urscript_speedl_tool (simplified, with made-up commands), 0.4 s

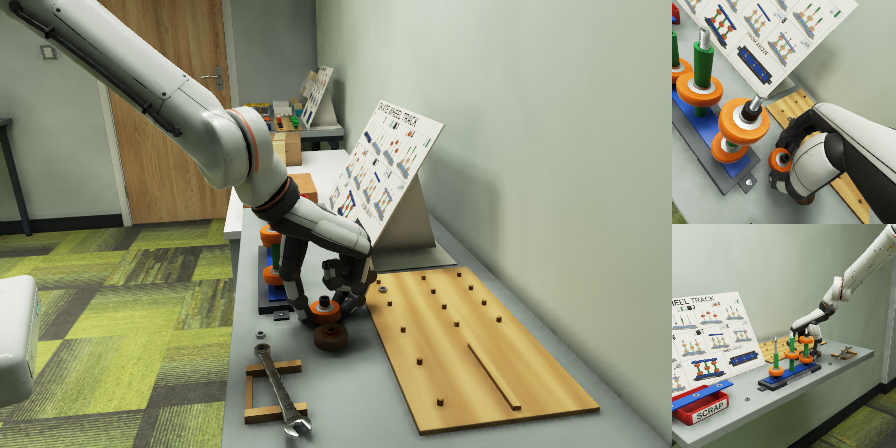R -25 370 637, -3 100 -1, 88 3 48, 40, tips 21 35 176, 33 96 178, 8 97 177, -14 57 86, -30 58 77. Base. Camera 1192, -1 35 94, 100 2 0

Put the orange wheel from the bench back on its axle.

speedl(in_tool([0.000, -0.001, -0.052, 0.00, 0.00, 0.00]), a=5)
rq_move(207)
set_thumb([0.000, 0.000, 0.000])
set_index([0.000, 0.000, 0.000])
set_middle([0.000, 0.000, 0.000])
set_ring([0.001, 0.002, -0.011])
set_little([-0.002, 0.003, -0.009])
set_base([0.000, 0.000, 0.000])
